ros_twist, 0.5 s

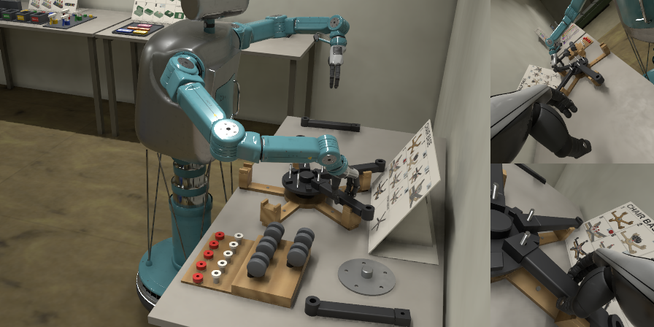R 612 -246 77, 0 1 -100, 59 81 1, 29, tips 16 22 124, 24 66 126, 6 65 125. L 466 344 241, 1 0 -100, -26 97 0, 54, tips 16 -12 125, 24 -81 126, 6 -81 126. Base. Camera 751 -1742 941, -26 85 -46, 95 30 2

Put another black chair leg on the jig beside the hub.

right_twist: {linear: {x: 0.000, y: 0.000, z: -0.001}, angular: {x: 0.00, y: 0.00, z: 0.00}}
right_gripper: {position: 0.045}
right_thumb: {thumb_x: -0.002, thumb_y: -0.035, thumb_z: 0.003}
right_index: {index_x: 0.002, index_y: 0.032, index_z: 0.002}
right_middle: {middle_x: 0.001, middle_y: 0.031, middle_z: 0.002}
left_twist: {linear: {x: 0.000, y: 0.000, z: 0.000}, angular: {x: 0.00, y: 0.00, z: 0.00}}
left_gripper: {position: 0.055}
left_thumb: {thumb_x: 0.000, thumb_y: 0.000, thumb_z: 0.000}
left_index: {index_x: 0.000, index_y: 0.000, index_z: 0.000}
left_middle: {middle_x: 0.000, middle_y: 0.000, middle_z: 0.000}
cmd_vel: {linear: {x: 0.000, y: 0.000}, angular: {z: 0.000}}
